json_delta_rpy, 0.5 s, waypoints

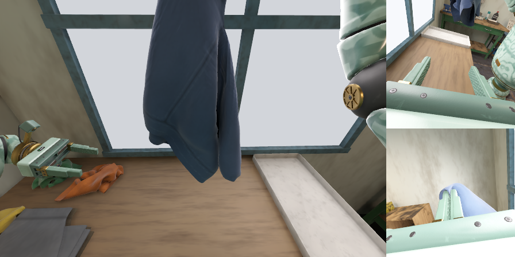R 469 -38 1623, -17 96 21, 99 17 1, 3. L 460 315 1095, 6 -97 -25, -100 -6 0, 77. Base. Head 0 32. Camera 156 0 1398, 85 0 -53, 0 -100 0

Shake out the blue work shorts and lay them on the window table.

{"right": {"position": {"x": -0.3, "y": 0.0, "z": 0.6}, "rotation": {"roll": 0.2, "pitch": 0.1, "yaw": 0.0}, "grip": 0.00}, "left": {"position": {"x": -0.3, "y": 0.1, "z": 0.1}}, "base": {"forward": -0.2, "left": 0.1, "turn_left": 0.0}}
